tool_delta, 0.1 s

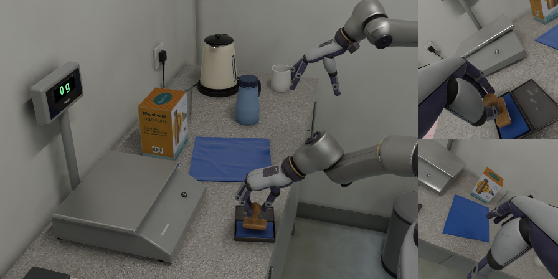R 299 626 1321, 0 100 0, -92 0 40, 106, tips 16 -12 136, 28 115 137, 5 116 138, -18 116 134. L 116 830 1041, -12 99 8, 99 13 -9, 24, tips 17 -31 137, 24 -71 138, 6 -72 138, -13 -66 134. Camera 927, 0 52 86, 100 1 0

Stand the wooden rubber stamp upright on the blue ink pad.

R500500500 L502502508499501500485t501489497i499507498m500502499r500500500
